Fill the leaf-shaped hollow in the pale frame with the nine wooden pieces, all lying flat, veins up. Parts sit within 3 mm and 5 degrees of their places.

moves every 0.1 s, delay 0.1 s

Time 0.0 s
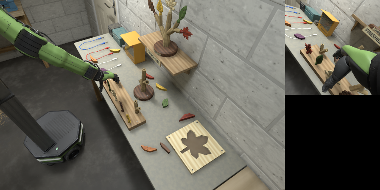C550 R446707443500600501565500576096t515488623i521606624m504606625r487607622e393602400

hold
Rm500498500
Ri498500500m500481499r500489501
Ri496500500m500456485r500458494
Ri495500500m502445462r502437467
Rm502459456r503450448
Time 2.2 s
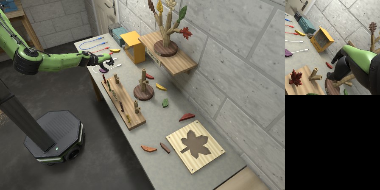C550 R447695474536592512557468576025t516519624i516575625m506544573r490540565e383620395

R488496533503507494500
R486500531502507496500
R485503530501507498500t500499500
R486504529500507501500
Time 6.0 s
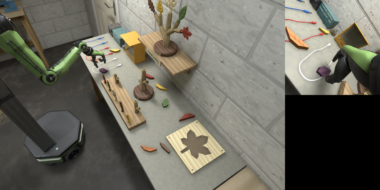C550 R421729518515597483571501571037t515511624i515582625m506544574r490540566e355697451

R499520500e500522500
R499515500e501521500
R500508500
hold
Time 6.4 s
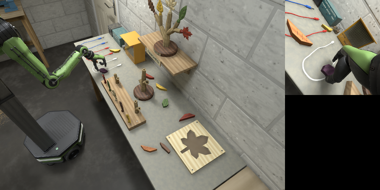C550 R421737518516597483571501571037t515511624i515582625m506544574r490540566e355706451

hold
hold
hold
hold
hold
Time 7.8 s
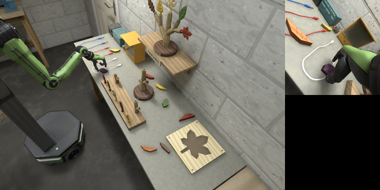C550 R421737517516597483571500570037t515511624i515582625m506544574r490540566e355707450

hold
hold
R500501500
R500507500e500508500
R500512500e500514500
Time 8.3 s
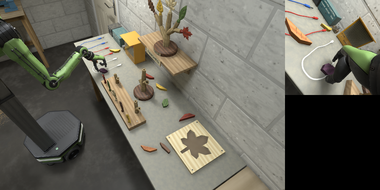C550 R422737517516597483571500570037t515511624i515582625m506544574r490540566e355707450

R500512500e500514500
hold
hold
hold
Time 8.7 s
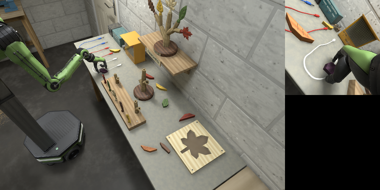C550 R422741517516597483571500570037t515511624i515582625m506544574r490540566e355711450

hold
R500501500t500501500i500499500
Rt500505500i500495500
hold
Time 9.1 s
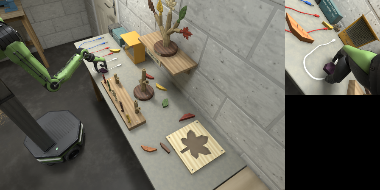C550 R422741517516597483571500570037t515512624i515582625m506544574r490540566e355711450

Rt500504500i500495500
Rt500504500i500495500
Ri500495500
Rt500504500i500495500
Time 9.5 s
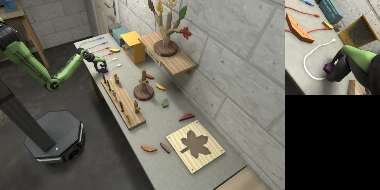C550 R422741517516597483571500570028t515517624i515575625m506544574r490540566e355711450

Rt500504500i500495500
Rt500504500i500495500
Rt500504500i500495500
Rt500503499i500497499
Rt500507499i501493499m500500498r500500498
Rt500511498i501489498m500500497r500500497
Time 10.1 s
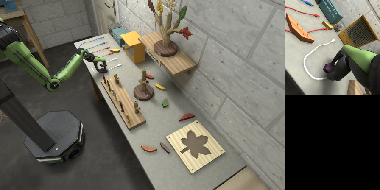C550 R422741517516597483571500570022t515521625i515571626m506544574r490540566e355711450

Ri501489498m500500497r500500497
Rt501513497i502488497m500500497r500500497
Rm500500497r500500497
Ri501488497m500500497
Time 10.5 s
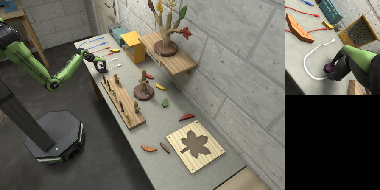C550 R422741517516597483571500570021t515521624i515570625m506544570r490540562e355711450

Rt501512498m500500497r500501497
hold
Rm500500497r500501497
hold
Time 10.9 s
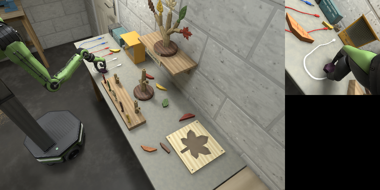C550 R422741517516597483571500570021t515522624i515570625m506544566r490541559e355711450

Rm500500497r500501498
hold
R500498500
R500494500m500501499r500501499e500495500
R500487500e500488499
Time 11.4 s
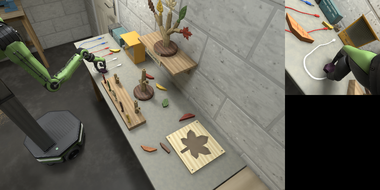C550 R422741517516597483571500570021t515522624i515570625m506544563r490542556e355711450

R500481500e500481499
R500476500e500478500
R500471500e501477500
R500472500e501477500
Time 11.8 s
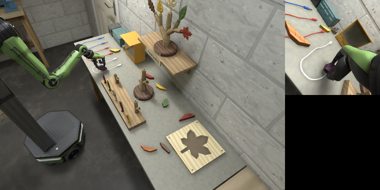C550 R422732517517597483571500570021t515522624i515570625m506545563r490543555e355704450

R500476500e500477500
R500477500e500477500
R500477500e500478500
R500477500e500478499
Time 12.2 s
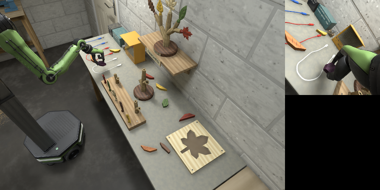C550 R422722517517597483572500570021t515522624i515570625m506545563r490543555e356694450

R500478500e499478499
R500478500e500478499
R500478500e500478499
R500477500e500478499
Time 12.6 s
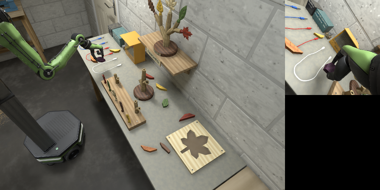C550 R422712517517597483571500570021t515522624i515570625m506545563r490543555e356685450

R500477500e500478499
R500479500e499478499
R500483500e498478498
R500489500e498484498
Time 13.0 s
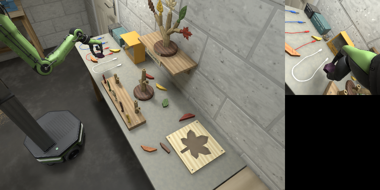C550 R422703517517597483571500570021t515522624i515570625m506545563r490543555e355675450

R500495500
hold
hold
hold
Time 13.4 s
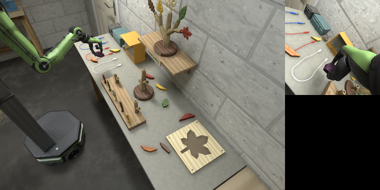C550 R422702517516597483571500570021t515522624i515570625m506545563r490543555e355671450

hold
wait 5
R497495499502501499500
R494490498504501498500
R490485496505501498500
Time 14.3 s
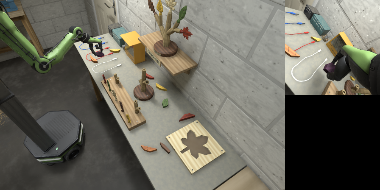C550 R421701517517597484572499570021t515522624i515570625m506545563r490543555e355671450

R486481495507502498500
R481474494510502497500
R477470492511502496500
R475466491512501496500
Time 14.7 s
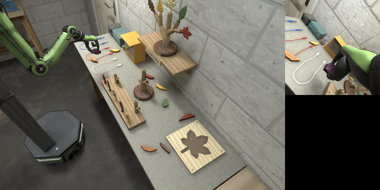C550 R416693516520598494573489567021t515522624i515570625m506545563r490543555e352672443

R474466492513501497500
R477470494511501498500
R481476495509500499500
R486481496507500499500
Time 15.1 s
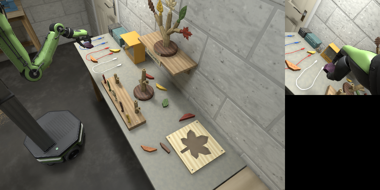C550 R406679513525596510573474563021t515522624i515570625m506545563r490543555e348671433

R490486497505500499500
R495493499
R498498500
hold
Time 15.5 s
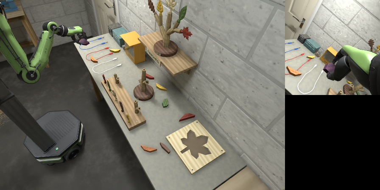C550 R402673512527595517573468561021t515522624i515570625m506545563r490543555e347670428

hold
B500500502
B500500506
B500500513
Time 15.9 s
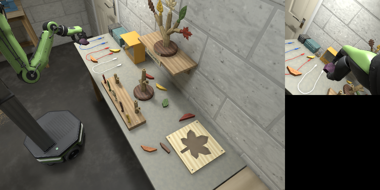C550 R401673512527595517573468561021t515522624i515570625m506545563r490543555e347670429

B500500521
B500500528
B500500534
R499500501 B500500541
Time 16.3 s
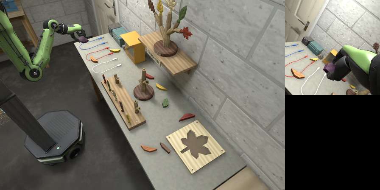C550 R398673520526595519568468566021t515522624i515570625m506545563r490543555e349670432

B500500547
B500500554
B500500559
B500500564
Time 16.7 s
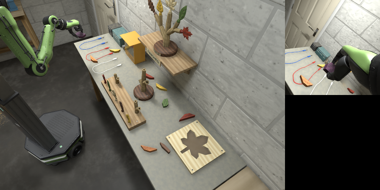C550 R390673536523595522558468575021t515522624i515570625m506545563r490543555e353670441

R499499501 B500500568
B500500573
B500500577
B500500580
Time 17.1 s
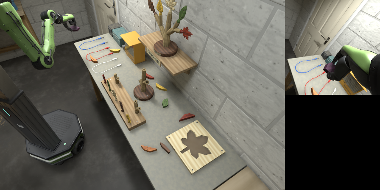C550 R374673556518595526542468585021t515522624i515570625m506545563r490543555e356670456

B500500583
B500500586
B500500588
R499500500 B500500589
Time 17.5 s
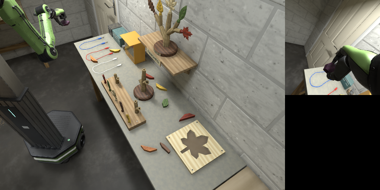C550 R349673575511595530521468593021t515522624i515570625m506545563r490543555e357670473

B500500588
Rt500512498 B500500589
B500500588
B500500587
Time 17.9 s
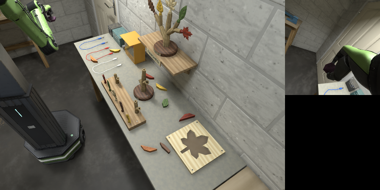C550 R320673589503595532496469595021t515522624i515570625m506545563r490543555e353670492

B500500585
B500500583
B500500580
B500500577
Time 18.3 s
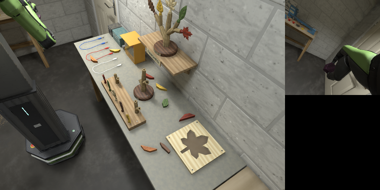C550 R289673594495595531474469591021t515522624i515570625m506545563r490543555e344670508

R500500500 B500500573
B500500568
B500500562
B500500557
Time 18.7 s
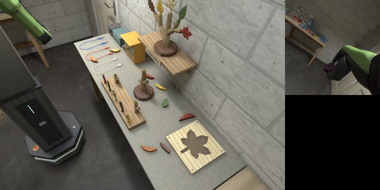C550 R263673593489595530455469584021t515522624i515570625m506545563r490543555e334670521

B500500552
B500500546
B500500540
R501500500 B500500533
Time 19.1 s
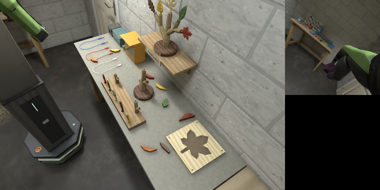C550 R245673588485595528444468576021t515522624i515570625m506545563r490543555e325670528

B500500526
B500500519
B500500512
R501500499
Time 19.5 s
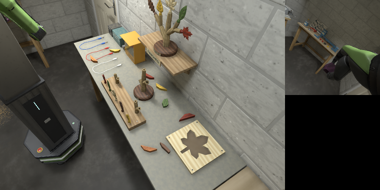C550 R237673586483595527438468572021t515522624i515570625m506545563r490543555e321670531

B497500500
B491500499
B483500499
B476500500
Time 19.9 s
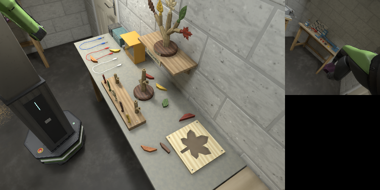C550 R238673584483595526438469572021t515522624i515570625m506545563r490543555e322670531

R502498498 B469500500
B463500500
B457500500
B452500500
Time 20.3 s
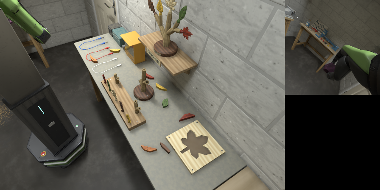C550 R248673575483595527438468572021t515522624i515570625m506545563r490543555e331670523

B446500500
B441500500
B437500500
B434500500
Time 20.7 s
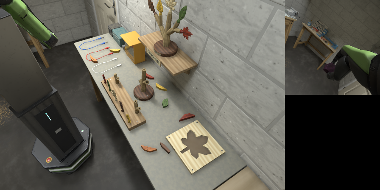C550 R266673561483595527438468572021t515522624i515570625m506545563r490543555e348670509

B430500500
B427500500
B425500501
B424500501
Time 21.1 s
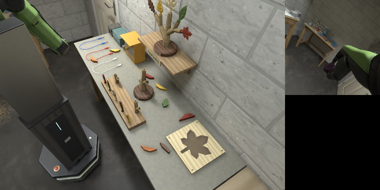C550 R289673542483595527438468572021t515522624i515570625m506545563r490543555e370670491

B424500500
B424500500
B425500500
B426500500
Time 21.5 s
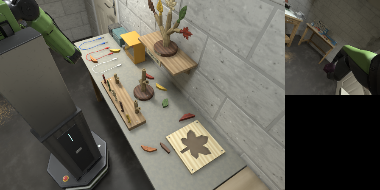C550 R313673522482595527438468572021t515522624i515570625m506545563r490543555e394670471

B428500500
B430500500
B434500500
B438500500
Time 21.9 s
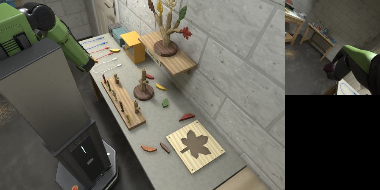C550 R336673503482595527438468572021t515522624i515570625m506545563r490543555e418670452

B443500501
B448500501
B453500500
B459500500
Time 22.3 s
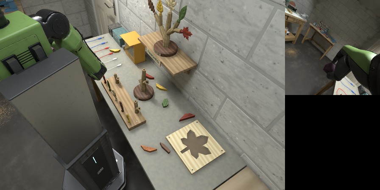C550 R354673488482595527438468572021t515522624i515570625m506545563r490543555e436670436

B465500500
B471500500
B478500500
B486500500
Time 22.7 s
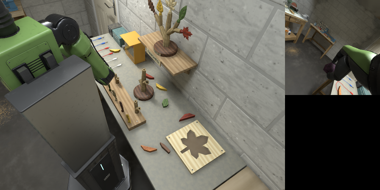C550 R365673479482595527438468572021t515522624i515570625m506545563r490543555e448670426

B493500500
B498500498
B499500492
B499500484
